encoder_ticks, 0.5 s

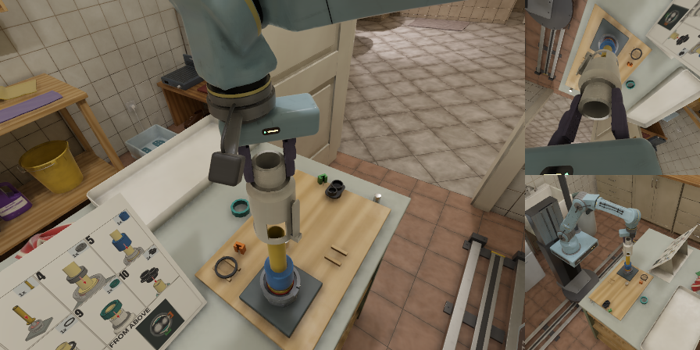R joints -11 28 3 73 -30 96 30, 594 122 373, -1 0 -100, 71 70 -1, 40. Torso joints 556. Camera 411 306 603, 50 -54 -68, -79 -61 -9
1925,2366,2087,2876,1701,3137,2395,40,556

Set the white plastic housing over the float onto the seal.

1928,2374,2087,2958,1747,3021,2442,30,556
